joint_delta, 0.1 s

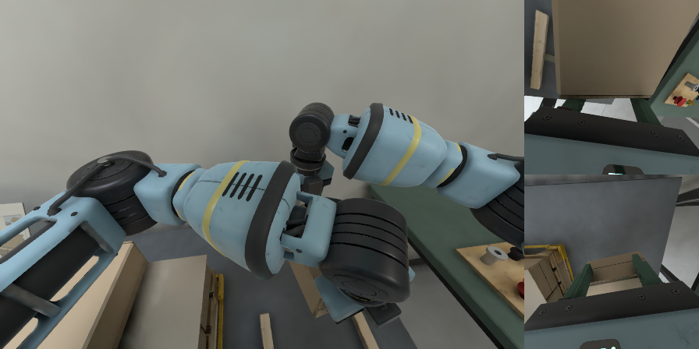R joints 119 21 -83 89 90 -98 48, 531 -76 271, 2 -1 -100, 35 -94 1, 71. L joints 118 -2 -86 110 77 -79 134, 335 -156 257, 13 -33 -94, 34 -87 35, 71. Torso joints 396. Base. Camera 205 3 613, 80 3 -60, 4 -100 0

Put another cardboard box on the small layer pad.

R501501501514508493510501 L501510504492505500472499 B492528494
